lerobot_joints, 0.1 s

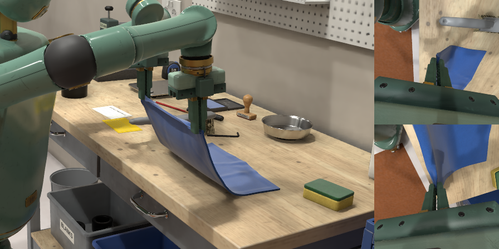R joints 128 13 -97 74 -106 112 -105, 565 -43 1066, 8 3 -100, 78 63 8, 5. L joints 120 46 -75 125 163 -132 81, 384 175 1063, 3 0 -100, 78 63 2, 4. Torso joints 230. Camera 786 -1235 1459, -19 93 -31, 97 22 5
{"right_j1.pos": 127.8, "right_j2.pos": 13.1, "right_j3.pos": -97.4, "right_j4.pos": 73.8, "right_j5.pos": -105.8, "right_j6.pos": 111.6, "right_j7.pos": -105.2, "right_grip.pos": 4, "left_j1.pos": 120.0, "left_j2.pos": 46.0, "left_j3.pos": -74.6, "left_j4.pos": 125.2, "left_j5.pos": 163.1, "left_j6.pos": -132.2, "left_j7.pos": 81.2, "left_grip.pos": 4, "t1.pos": 230.2}

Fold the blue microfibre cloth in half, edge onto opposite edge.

{"right_j1.pos": 125.6, "right_j2.pos": 12.0, "right_j3.pos": -96.8, "right_j4.pos": 72.1, "right_j5.pos": -106.8, "right_j6.pos": 108.3, "right_j7.pos": -103.8, "right_grip.pos": 0, "left_j1.pos": 117.2, "left_j2.pos": 47.7, "left_j3.pos": -74.5, "left_j4.pos": 123.9, "left_j5.pos": 160.7, "left_j6.pos": -133.3, "left_j7.pos": 78.3, "left_grip.pos": 0, "t1.pos": 230.1}
